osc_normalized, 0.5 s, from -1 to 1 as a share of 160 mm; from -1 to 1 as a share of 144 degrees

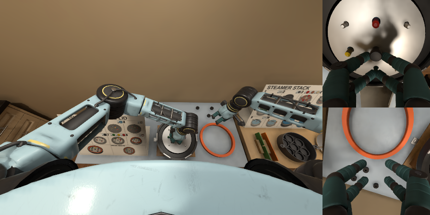R 372 -340 150, 0 0 -100, -38 92 0, 32, tips 19 -25 131, 19 24 131, -19 23 131, -19 -24 131. L 283 -76 96, 0 20 -98, -100 3 0, 16, tips 18 15 131, 19 -17 131, -19 -7 128, -19 5 128. Base. Head 0 60. Camera 119 -3 729, 49 0 -87, 0 -100 0

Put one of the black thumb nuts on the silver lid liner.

[0.476, -0.028, -0.350, 0.009, -0.024, -0.022, 0.33, 0.000, 0.000, 0.000, 0.000, 0.000, 0.000, 0.000, 0.000, 0.000, 0.000, 0.000, 0.000, 0.057, 0.016, 0.184, 0.000, 0.000, 0.000, 0.38, 0.000, 0.077, 0.003, 0.000, -0.051, 0.002, 0.000, -0.109, 0.016, 0.000, 0.111, 0.018, 0.000, 0.000, 0.000, 0.000, 0.000]
